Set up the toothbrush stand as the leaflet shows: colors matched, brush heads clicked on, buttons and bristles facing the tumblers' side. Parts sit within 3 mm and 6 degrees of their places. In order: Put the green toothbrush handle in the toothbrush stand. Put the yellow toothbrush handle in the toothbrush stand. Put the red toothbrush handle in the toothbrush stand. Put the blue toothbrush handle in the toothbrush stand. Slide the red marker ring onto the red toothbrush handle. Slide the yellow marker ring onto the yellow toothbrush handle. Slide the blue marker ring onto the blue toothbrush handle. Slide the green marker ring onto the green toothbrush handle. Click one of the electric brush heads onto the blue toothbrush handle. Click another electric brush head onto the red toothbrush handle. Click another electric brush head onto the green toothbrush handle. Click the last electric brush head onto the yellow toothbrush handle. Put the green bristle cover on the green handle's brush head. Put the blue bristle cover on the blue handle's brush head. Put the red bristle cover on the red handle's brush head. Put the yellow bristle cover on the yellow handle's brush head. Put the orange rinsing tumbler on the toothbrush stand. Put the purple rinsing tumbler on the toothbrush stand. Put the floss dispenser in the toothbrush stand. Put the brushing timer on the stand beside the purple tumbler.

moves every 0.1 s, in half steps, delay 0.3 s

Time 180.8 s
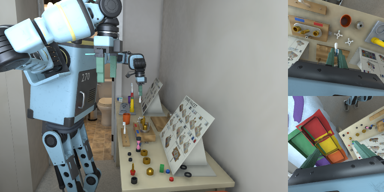C513 R476525407500600500515500599110e411505381 L503577587508600501485501599011e466518657

L483500606500502500500
L479502604500504500500
L474502603500504500500
L470500601502504500500e404500520
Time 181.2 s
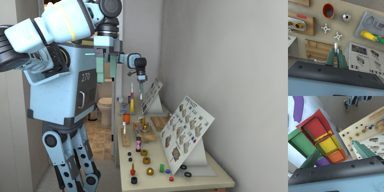C513 R476525407500600500515500599110e411505381 L502577610508600501486500599011e446517667

L466500602502504500500
L464500602500504500500
L462500602
L462500598500502500500
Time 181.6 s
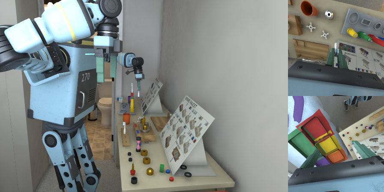C513 R476526407500600500515500599110e411505381 L497577630509600501489500599011e430516671

L463500592502504500500e434502493
L466502584e446506492
L476512560
L486520532
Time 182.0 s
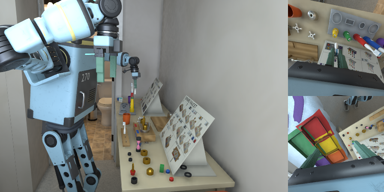C513 R476525407500600500515500599110e411505381 L488577654509600500492500600011e408516671

L496514513
L498506502
hold
hold
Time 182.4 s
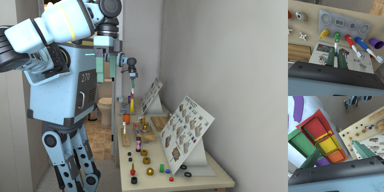C513 R476525407500600500515500599110e412505381 L484580662509600501492500600011e403517670

L500500500
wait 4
L498504500
L498508500498498502500
L498506500
hold
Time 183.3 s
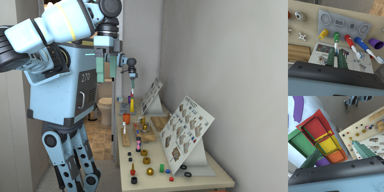C513 R476525407500600500515500599110e412505381 L484580662509600501492500600011e403517670

hold
hold
hold
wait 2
L500502500
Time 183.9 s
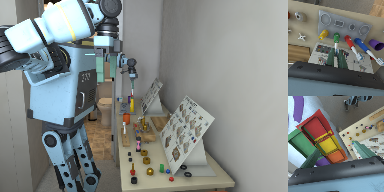C513 R476525407500600500515500599110e412505381 L484581662508600500491500600011e403516670

L500508500
L498512500502502502500
L498512500
L500512500
L500512500
L500512500
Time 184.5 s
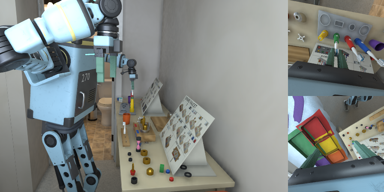C513 R476525407500600500515500599110e412505381 L483583662507600501492499600011e404516670

L500514500
L500514500
L500514500
L500516500
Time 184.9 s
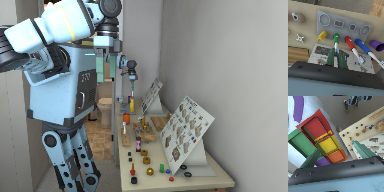C513 R476525407500600500515500599110e412505381 L483585662507600501492499600011e404516670

L500518502
L500518502
L500520502
L500500502
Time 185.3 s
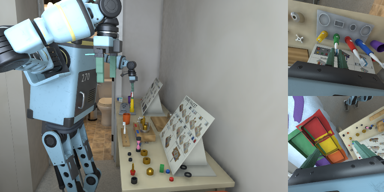C513 R476526407500600500515500599110e412505381 L483587662507600501492499600011e404516670

hold
L502502502
hold
hold
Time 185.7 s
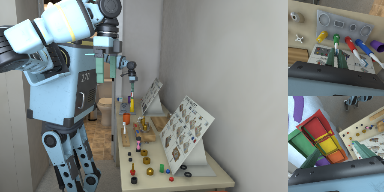C513 R476526407500600500515500599110e412505381 L484587662507600501492499600011e405516670

hold
hold
L500498500
L500494500
L500492500
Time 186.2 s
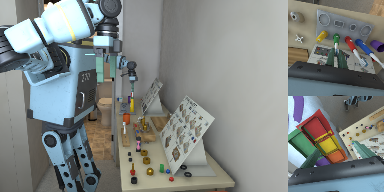C513 R476525407500600500515500599110e412505381 L484587662507600501492499600011e405516670

hold
hold
L500500500
hold
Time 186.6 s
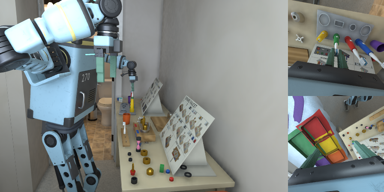C513 R476525407500600500515500599110e412505381 L483586662507600501492499600011e404516670

hold
L500504500
L500508500500500500515
L500506500500500500514
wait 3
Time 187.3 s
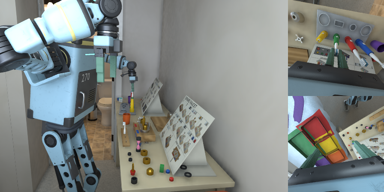C513 R476525407500600500515500599110e412505381 L484587662507600501492499600025e405516670

hold
L500476500
L500454498500500500506
L500446486
L504454469
L514470441e523506505
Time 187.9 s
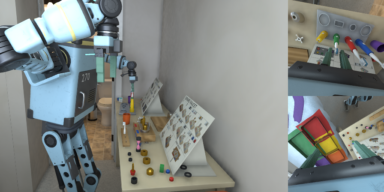C513 R476525407500600500515500599110e412505381 L484584662507600501492499600025e404515670

L526484413498498500500e546508508
L534494400e564504507
L536500398500498502500e576502507
L533500396500498500500e583504502
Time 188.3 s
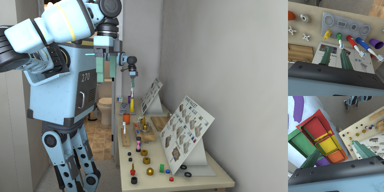C513 R475525407500600500515500599110e411505381 L485575653507600501492499600031e408516671

L532498396500498498500
L525504395500498500500
L525500393
L521502392498498500500
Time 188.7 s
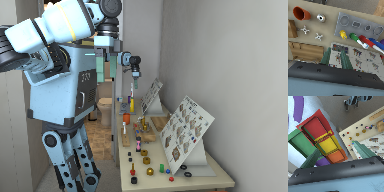C513 R476525407500600500515500599110e412505381 L493575631507600501490499600031e426516671

L517502392498496498500
L511500393
L505500392500498500500e603500455
L501500393
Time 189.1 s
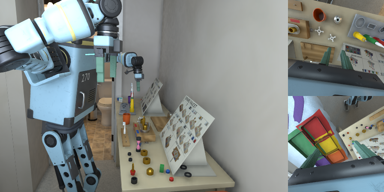C513 R476525407500600500515500599110e412505381 L497575608507600501489500599031e448517666

L497498393500498500500
L489498393
L481498394498498498500
L475504397e581502416
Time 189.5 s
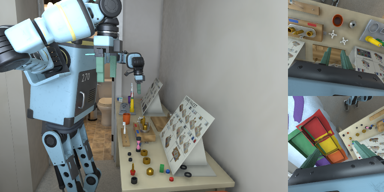C513 R476525407500600500515500599110e412505381 L498575588508600502487499599031e465517658

L471512399e574504409
L468530404500498500500e565518406
L465548412e551532408
L465566422e540546415
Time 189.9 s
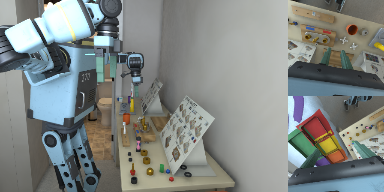C513 R476525407500600500515500599110e412505381 L494575565508600501486500599031e484519641

L464576432e529554423
L465582438e518558429
L470578446e509556436
L478566461e502544455
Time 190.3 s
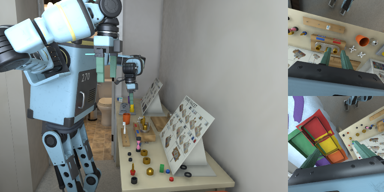C513 R476525407500600500515500599110e412505381 L487585546508600502485499599031e495525621

L487552478e498534474
L497526490
hold
L500500500
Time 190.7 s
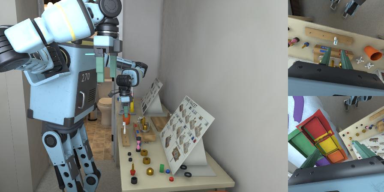C513 R476526407500600500515500599110e412505381 L480602534508600502485499599031e498536607

hold
hold
L500516502
L501532504500502500500
L501538504
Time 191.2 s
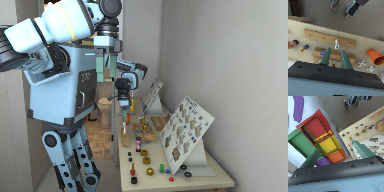C513 R476525407500600500515500599110e411505381 L480605533508600502485500599031e498539605

L500536500
L500530500
L498524500
L500512500
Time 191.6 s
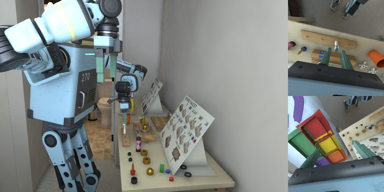C513 R476525407500600500515500599110e411505381 L480610534508600502486500599031e497542606

L500504500
hold
L500500500500500500469
hold
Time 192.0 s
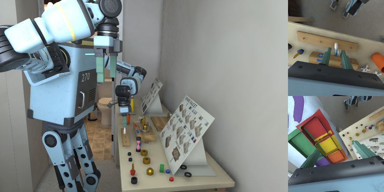C513 R476525407500600500515500599110e411505381 L480615534508600502486500599031e496544605

hold
hold
hold
hold
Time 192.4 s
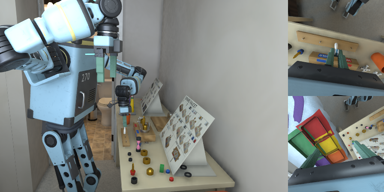C513 R476525407500600500515500599110e411505381 L480615534508600502486500599012e496544606

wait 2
L500474500
L501448506e509468509
L508428529e507450533
L514424555e497444563
L523428575e484444587
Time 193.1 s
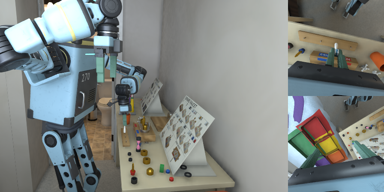C513 R476525407500600500515500599110e411505381 L480610534509600501486500599011e497541606

L529440587e470448599
L536456594e457456605
L542470597500502500500e442462605
L541480603
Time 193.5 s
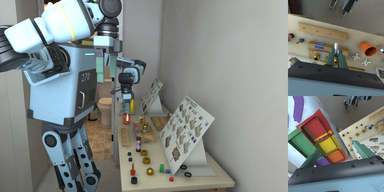C513 R476526407500600500515500599110e411505381 L484596546509600501486500599011e495532618

L537482606500502500500
L530484607502502500500
L522484608502502500500
L514484609
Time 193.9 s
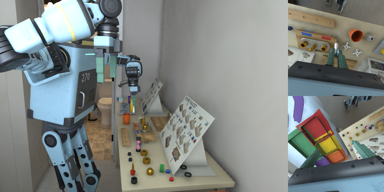C513 R476525407500600500515500599110e411505381 L493589570508600500487501599011e479523646

L506484610500502500500
L500484611
L492484610500502500500
L485484609502504500500
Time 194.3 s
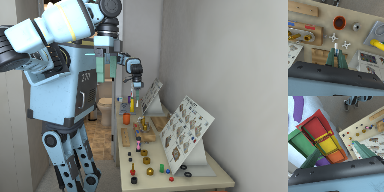C513 R476525407500600500515500599110e411505381 L497586594508600500489500599011e458520662

L480484610
L473484609e391496518
L467484606500502500500e390498510
L464486602e397500503
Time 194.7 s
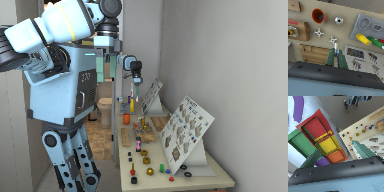C513 R476525407500600500515500599110e411505381 L494582618509600501491500600011e434517670

L465486594502502500500e413500496
L474498568
L483510539
L494510517
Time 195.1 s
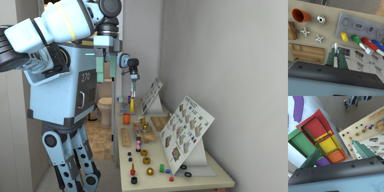C513 R476525407500600500515500599110e411505381 L488579637509600500492501600011e416517671

hold
hold
hold
hold
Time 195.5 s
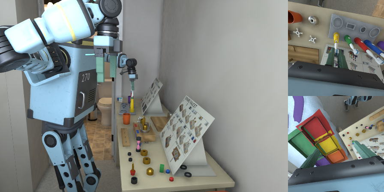C513 R476525407500600500515500599110e412505381 L485581645509600501492500600011e408517670

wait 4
L498504498
L498506498
L498506498500502500500
hold
L500500500500500500500
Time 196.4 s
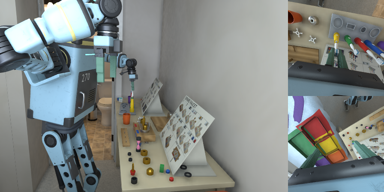C513 R476525407500600500515500599110e412505381 L484581645509600501492500600011e408517671

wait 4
L500502500
L500508500
L500512502
L500512502
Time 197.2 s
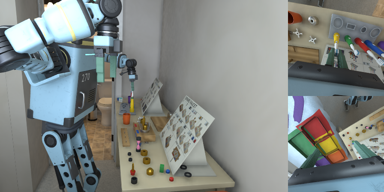C513 R476525407500600500515500599110e412505381 L484582645509600501493500600011e408517670

L500510500
L500510500
L498512500
L500514500
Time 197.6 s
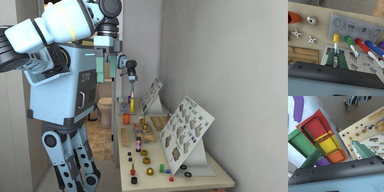C513 R476525407500600500515500599110e412505381 L484584645509600501493500600011e408516671

L500514500
L500514500
L500516500
L500518502
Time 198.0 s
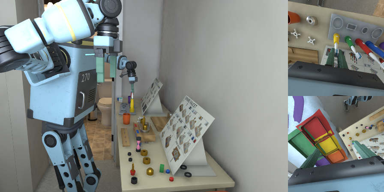C513 R476525407500600500515500599110e412505381 L484586645509600501493500600011e408516671

L500518502
L498518500
L500500502
hold
